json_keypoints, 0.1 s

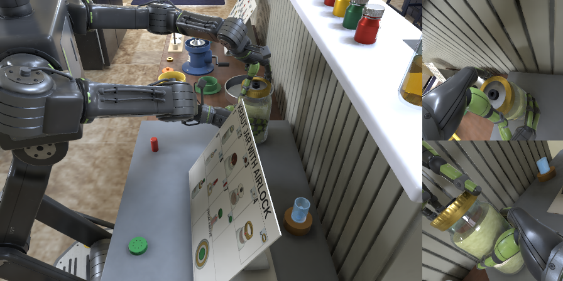R 595 88 895, 91 34 -25, 35 -94 0, 96, tips 15 -13 122, 21 109 122, 5 109 125, -12 107 122, -28 102 104. L 601 89 1003, 0 0 -100, -87 -48 0, 96, tips 15 11 123, 24 -104 125, 7 -105 125, -10 -40 66, -21 -39 59. Base. Camera 228 -754 1540, 20 74 -64, 97 -26 0
{"right": {"points": [486.3, 47.5, 924.8, 575.1, 142.4, 895.1, 615.6, 33.7, 895.6], "thumb": [15.4, -12.9, 122.4], "index": [21.2, 109.2, 122.0], "middle": [4.5, 108.5, 125.0], "ring": [-11.8, 107.0, 121.8], "little": [-28.0, 101.9, 103.6]}, "left": {"points": [600.5, 89.1, 1123.3, 549.9, 61.3, 1003.2, 651.4, 117.5, 1003.4], "thumb": [15.2, 10.8, 123.4], "index": [23.9, -104.2, 124.8], "middle": [6.5, -105.3, 124.8], "ring": [-10.0, -40.4, 66.1], "little": [-21.0, -39.4, 59.3]}, "base": [0.0, 0.0, 0.000]}

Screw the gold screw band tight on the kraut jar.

{"right": {"points": [486.6, 47.4, 924.5, 576.0, 140.5, 894.9, 615.3, 35.8, 895.3], "thumb": [11.4, 5.3, 124.4], "index": [20.7, 88.7, 126.8], "middle": [5.1, 93.6, 126.0], "ring": [-11.3, 97.9, 123.9], "little": [-27.7, 101.9, 103.6]}, "left": {"points": [600.7, 89.0, 1123.2, 553.3, 63.1, 1003.1, 648.3, 115.5, 1003.3], "thumb": [15.2, 3.8, 124.4], "index": [23.9, -97.2, 125.8], "middle": [6.5, -99.3, 125.8], "ring": [-10.1, -40.3, 65.4], "little": [-21.2, -39.5, 59.2]}}
